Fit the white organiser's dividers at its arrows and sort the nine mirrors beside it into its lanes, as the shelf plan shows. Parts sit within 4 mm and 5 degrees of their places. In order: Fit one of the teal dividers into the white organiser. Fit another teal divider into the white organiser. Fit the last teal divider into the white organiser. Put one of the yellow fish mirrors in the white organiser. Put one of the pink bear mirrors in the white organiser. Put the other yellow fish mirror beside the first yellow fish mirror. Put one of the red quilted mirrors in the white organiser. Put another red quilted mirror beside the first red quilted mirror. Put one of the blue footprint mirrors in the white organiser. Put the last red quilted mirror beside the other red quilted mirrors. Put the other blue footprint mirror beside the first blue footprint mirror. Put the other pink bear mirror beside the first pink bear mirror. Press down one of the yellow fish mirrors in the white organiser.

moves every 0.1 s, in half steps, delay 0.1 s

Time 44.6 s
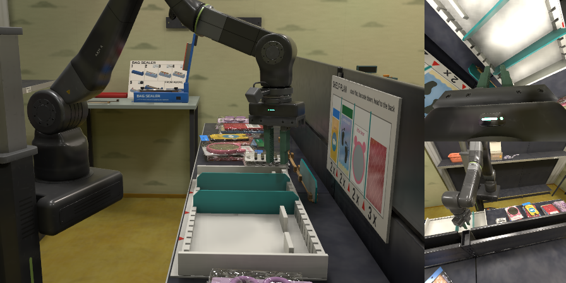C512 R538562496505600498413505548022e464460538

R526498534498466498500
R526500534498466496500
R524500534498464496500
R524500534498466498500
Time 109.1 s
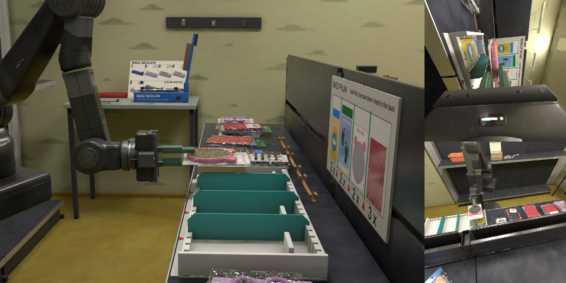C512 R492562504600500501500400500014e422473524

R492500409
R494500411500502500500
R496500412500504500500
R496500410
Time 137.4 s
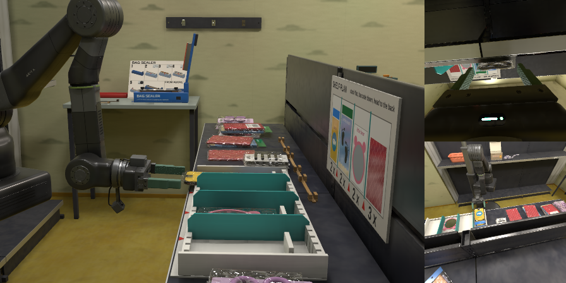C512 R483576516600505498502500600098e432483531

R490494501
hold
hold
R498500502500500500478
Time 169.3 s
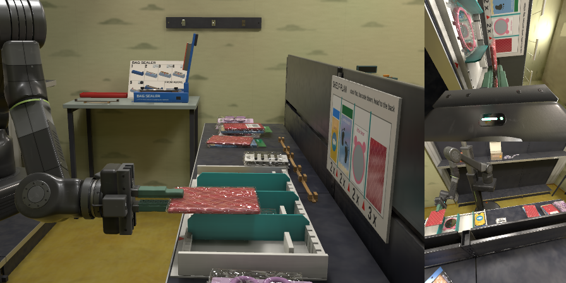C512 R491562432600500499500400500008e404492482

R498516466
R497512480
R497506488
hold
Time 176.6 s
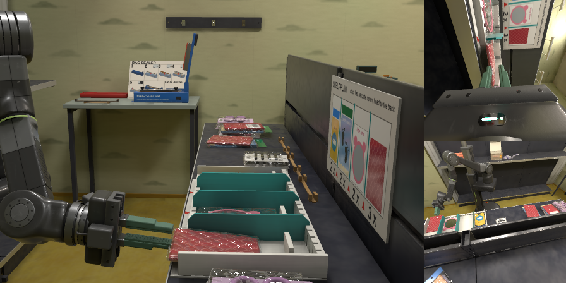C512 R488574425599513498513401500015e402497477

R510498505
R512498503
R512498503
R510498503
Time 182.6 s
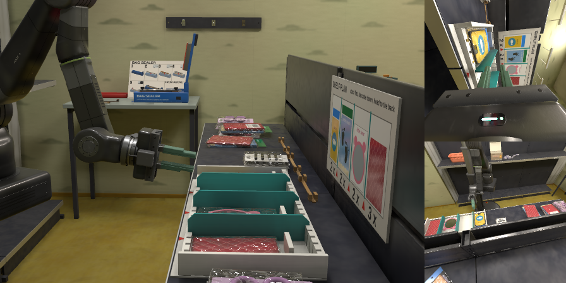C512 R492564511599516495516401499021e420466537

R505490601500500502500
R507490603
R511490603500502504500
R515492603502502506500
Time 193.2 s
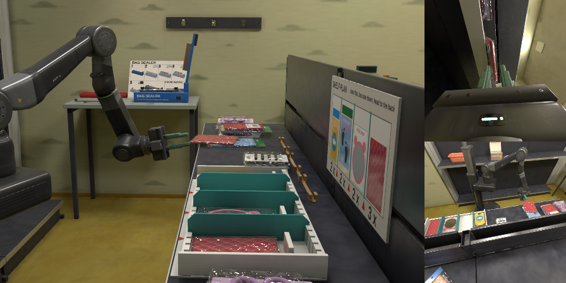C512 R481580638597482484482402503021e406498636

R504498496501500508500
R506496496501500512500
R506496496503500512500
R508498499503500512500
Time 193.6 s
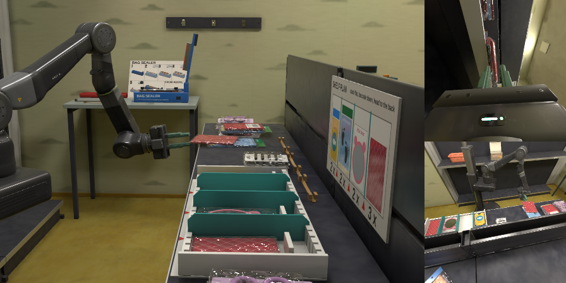C512 R483580638598489483489401502021e406494634

R508498499503500512497
R508498497503500512500
R508496497501500510500
R508496497
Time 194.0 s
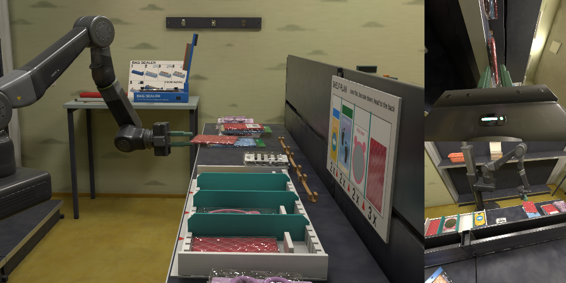C512 R485580638599498483498400500018e405490631

R510498497500500502500
R510498497
R508498497
R508498497
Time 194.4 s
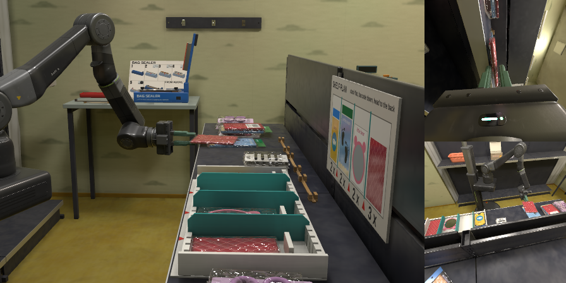C512 R488579637599500483500400500018e407489630

R508498499
R506498498
hold
R500498500
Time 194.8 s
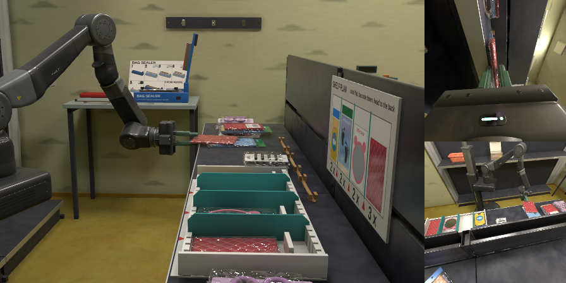C512 R489579637599500483500400500018e408490630

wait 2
R498498498
R498498498502500500496
hold
R498498498500500500500
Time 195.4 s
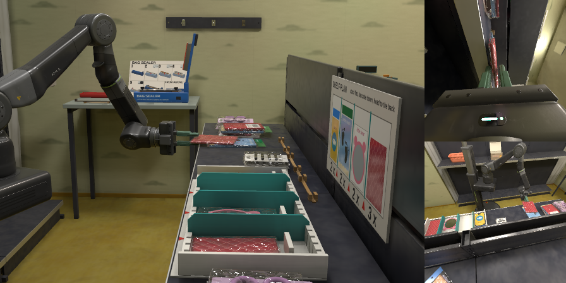C512 R490579637599500483500400499018e408490630

R498498500500500500496
hold
R498498500500500500497
hold
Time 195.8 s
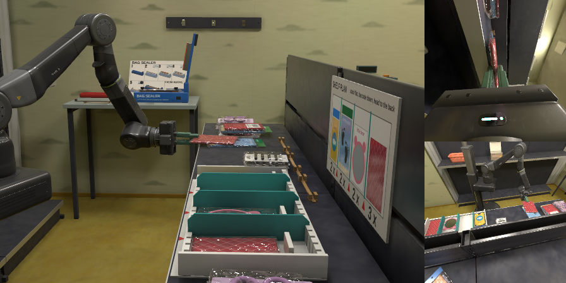C512 R490579637599500483500400500008e408490630

R498498498
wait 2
R498490498
R498482498
R496468498
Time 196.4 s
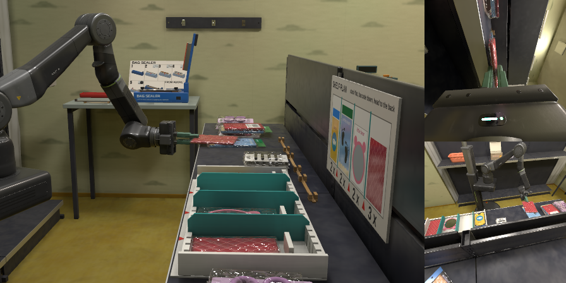C512 R490578637599500483500400500008e407488629

R494458496
R496452494
R499454488
R500460472
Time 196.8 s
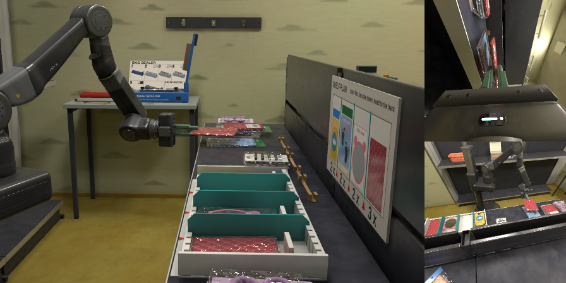C512 R489570636599500483500400500008e404480625

R501468452500498498500
R505474428500496498500
R508478410500496498500
R507484402500496500500
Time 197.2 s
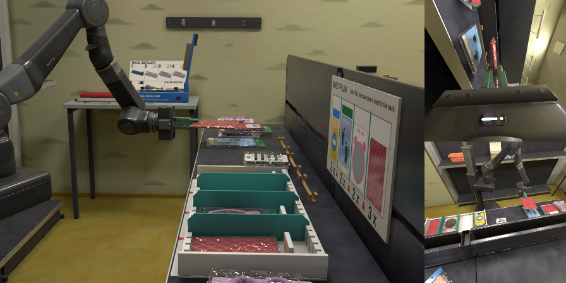C512 R491564624599500485500400500008e406474616

R503490402500496500500
R499492402500496498500
R497492400
R497494400
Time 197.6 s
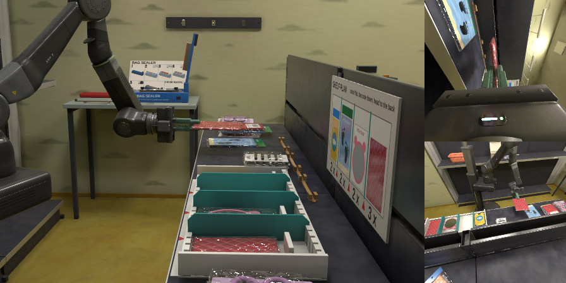C512 R492562603599500489500400500008e411470605

R497496402500498500500
R495496401
R493496399
R495496399498500498500
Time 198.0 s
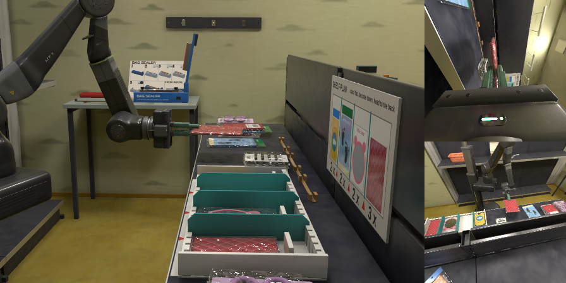C512 R492561581599501490501400500008e418469592

R499496400
R497500396500498498500
R495500393
R497504396
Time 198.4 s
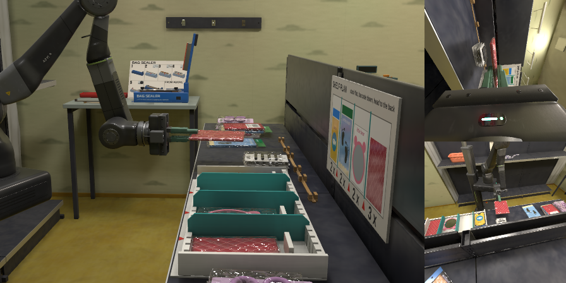C512 R492561559600500491500400500008e425470575

R497504402500500500500
R496502406
R494500407
R494500407500498498500
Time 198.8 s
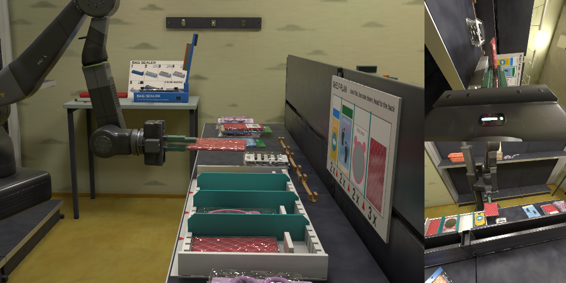C512 R491562537600500492500400500008e428471556

R492500405
R494498405
R496496408500500500500
R496494406500498500500
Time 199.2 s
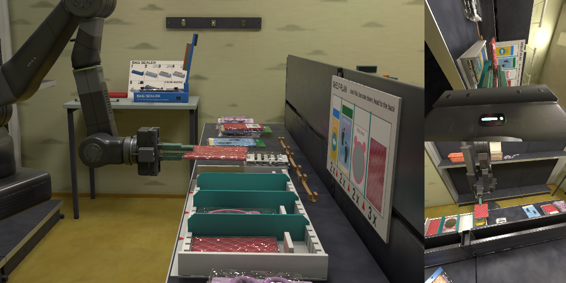C512 R491563517600500493500400500008e426472536

R497496402
R497498400
R497498402
R497498402498498500500
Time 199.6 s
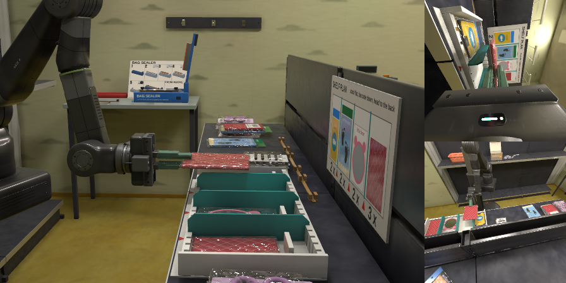C512 R491562495600500494500400500008e420474519

R497496402
R497496400
R497494400500500498500
R495496397500498498500
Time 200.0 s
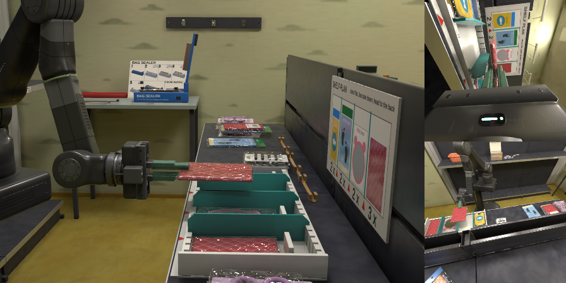C512 R491562473600500495500400500008e414478503

R493498395
R495498399500500500500
R498498406500500500500
R500500408500498500500
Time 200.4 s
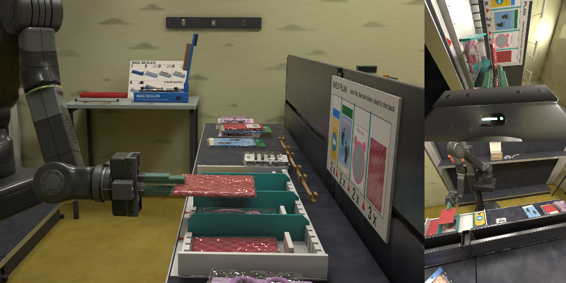C512 R490562450600500497500400500008e408484491

R502500412
R501506424
R500510440
R497512454
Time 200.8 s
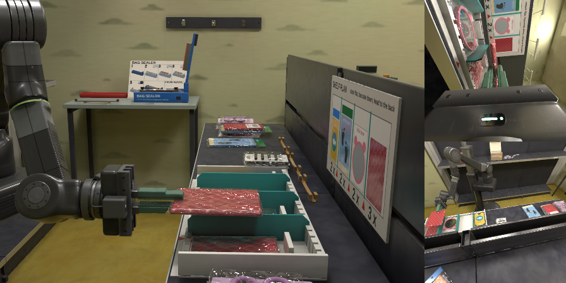C512 R491563432600500498500400500008e405493482

R496512466
R495510478
R499504488
R500502496
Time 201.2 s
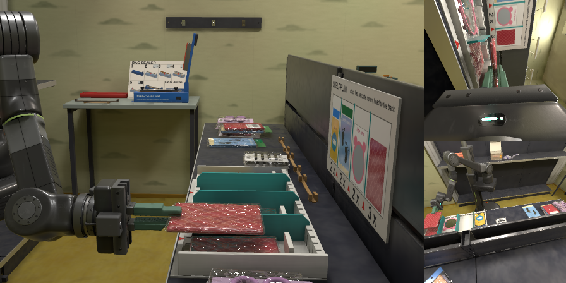C512 R490566424600500498500400500008e404497478

hold
hold
R498496504
hold
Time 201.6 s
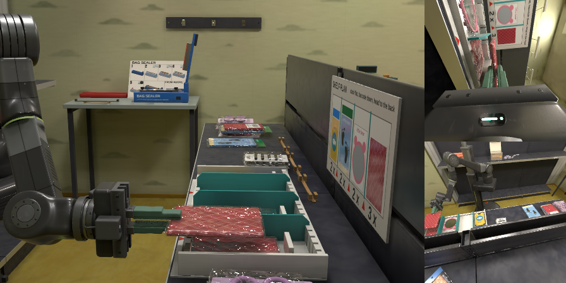C512 R490566424600500498500400500008e404497478

R498502504
R498510504500498502500
R498518504
R496522504500498504500
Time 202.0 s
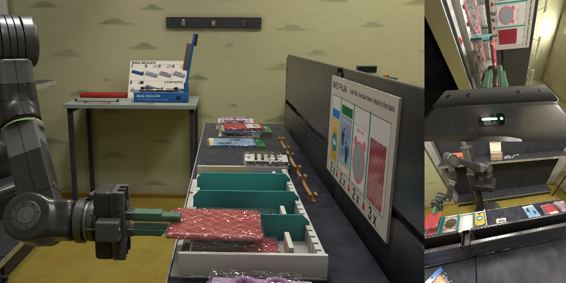C512 R490569424600501498501400500008e404499477

R496526506500498504500
R496524504500500504500
R498520504500500504500
R498514502
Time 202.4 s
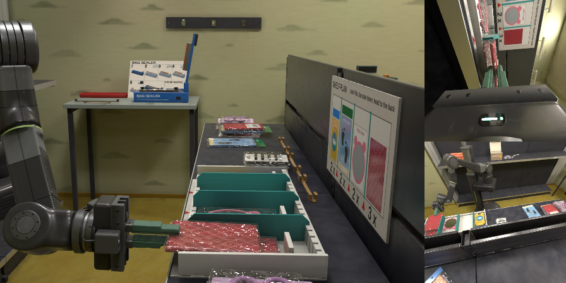C512 R490574425600505499505400500008e404501476

R498506502
hold
hold
hold
hold
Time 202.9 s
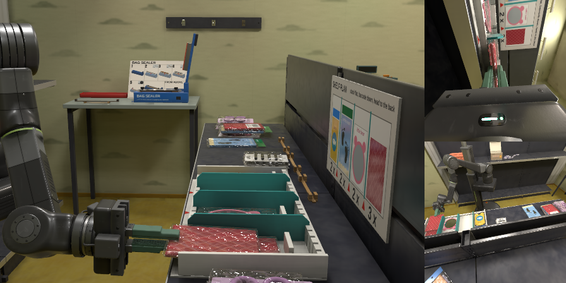C512 R490575424600505499505400500008e404502476

R502498506
hold
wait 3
R500500502
R500502502
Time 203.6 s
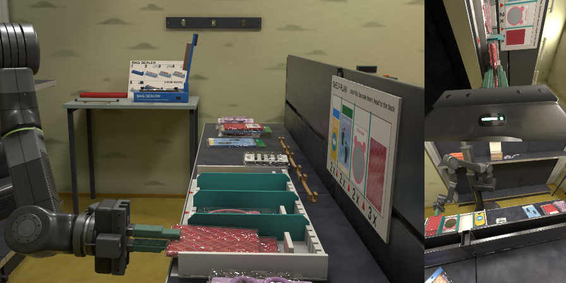C512 R490575425600505499505400500008e405502476

R500504502
R500502502
R500502504
R498504506
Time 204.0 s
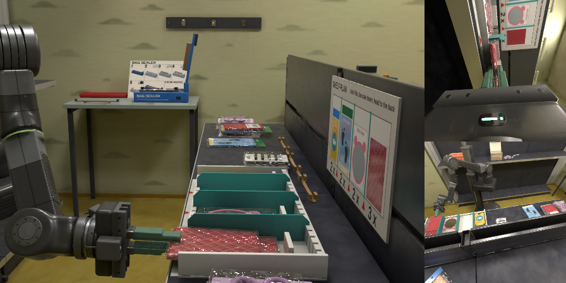C512 R490577425600505499505400500008e405503476

R498504504
R498504504
R500498502
R498498502
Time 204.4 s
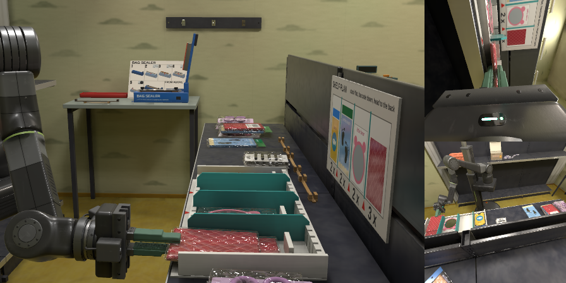C512 R490577425600505499505400500008e405503476

hold
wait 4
R500498500
R500498498
R500498496
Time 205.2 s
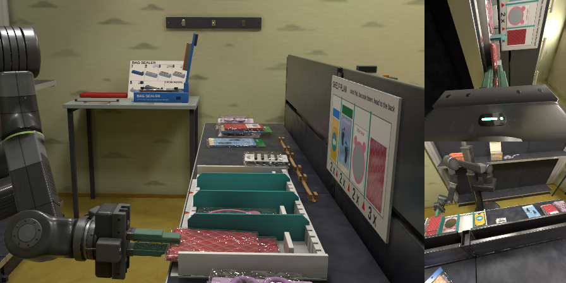C512 R490577425600505499505400500008e405503476

hold
hold
hold
R500498504500500502506
hold
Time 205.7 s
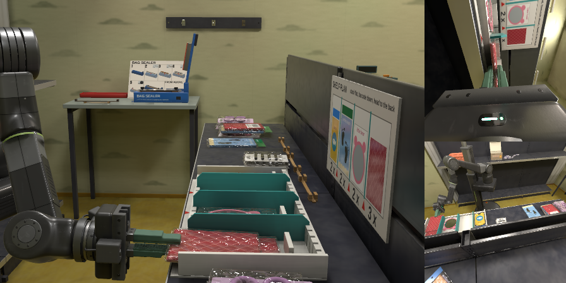C512 R490577424600505499505400500008e405503475

hold
hold
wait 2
R492498501
R484498503
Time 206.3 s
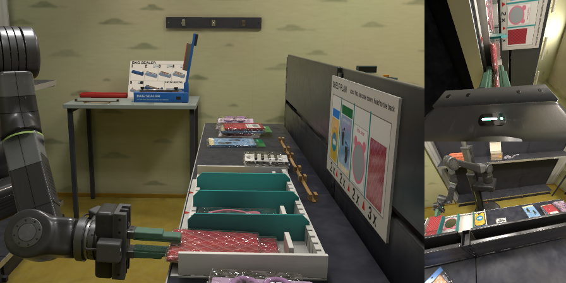C512 R490577424600506499506400500014e405503475

R478498503
R478498503
R478498503
R478496503
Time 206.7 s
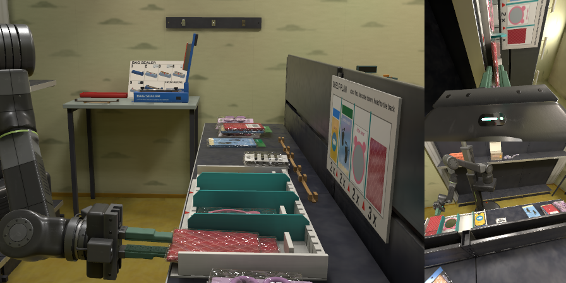C512 R486577424600506499506400500014e402502474

R484492503500500502500
R490488505500500504500
R496484506500500506500
R498484504499500508500
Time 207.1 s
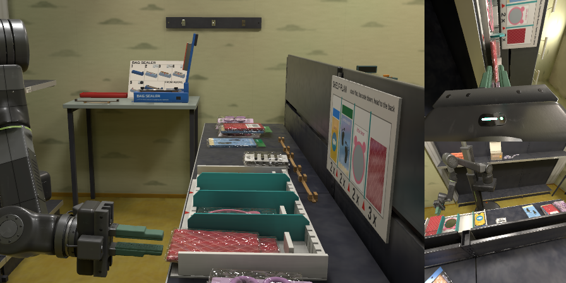C512 R483576424600508499508400500014e400498475

R498486504499502508500
R500488506500502506500
hold
R500496502
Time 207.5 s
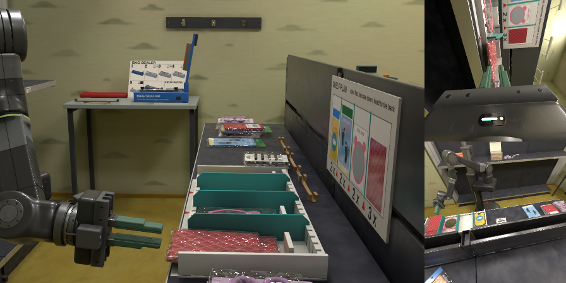C512 R483573425599513498513401500014e400494477

hold
hold
hold
R502498502
R506496502
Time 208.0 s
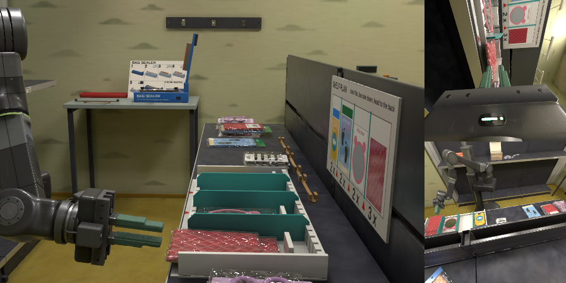C512 R483573425599513498513401500014e400495477

R508498503
R510500503
R510500503
R510498503
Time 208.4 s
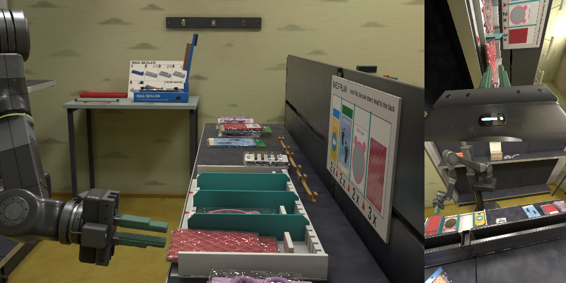C512 R485573425599513498513401500014e401495477

R508498503
R508498503
R510498503
R512498503
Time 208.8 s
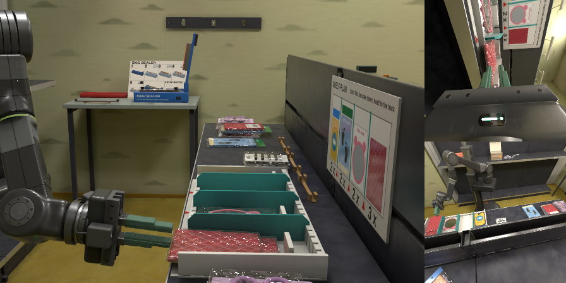C512 R487573425599513498513401500014e402496477

R512498501
R510498501
R510498503
R510498505
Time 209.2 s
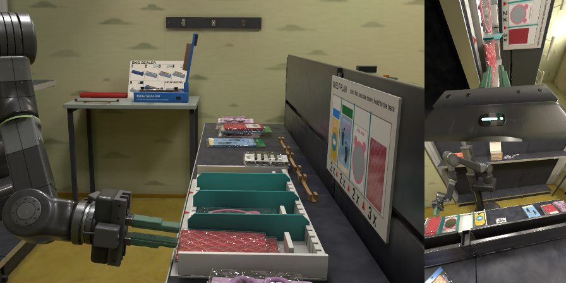C512 R490573425599513498513401500014e403497478

R510498503
R510498503
R510498503
R508498505
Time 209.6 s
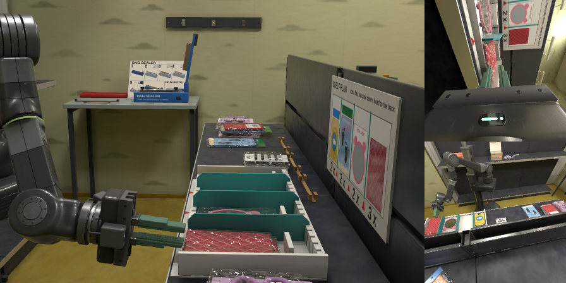C512 R492573425599513498513401500014e404498478

R508498505
R510498505
R510498503
R508498501
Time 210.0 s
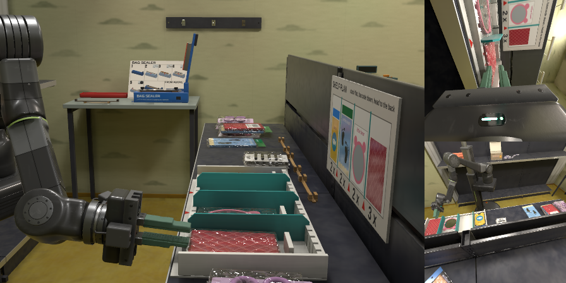C512 R494573425599513498513401500014e406498479

hold
hold
hold
R492494505
R483492507
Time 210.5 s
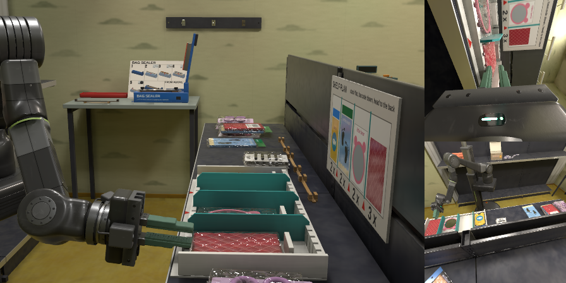C512 R495573425599513498513401500014e406498479

R471486510
R465484516
R468482534
R478482557500498500500
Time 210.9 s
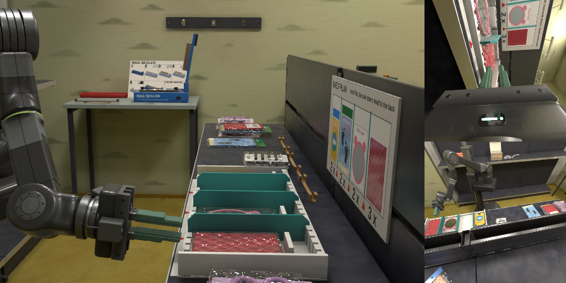C512 R489571427599513498513401500014e402492480

R490486582500498502500
R501490600500500502503
R507492607
R509492605500498502500
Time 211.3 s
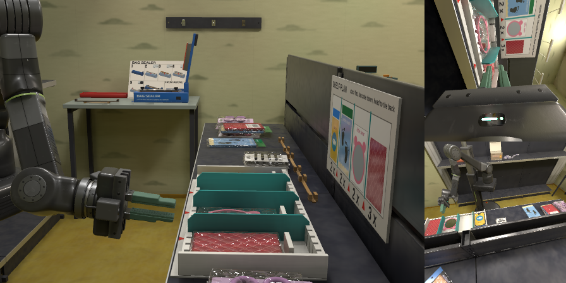C512 R487568446599514498513401500014e406482490

R507492603
R503494606
R503494608
R503490608500498502500
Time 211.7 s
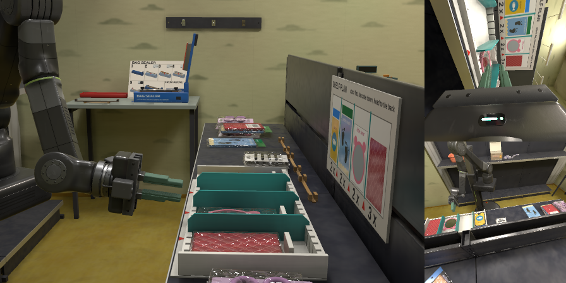C512 R488567468599514499514401500017e411475503

R505490607
R507492605500500502503
R509492603
R509490605
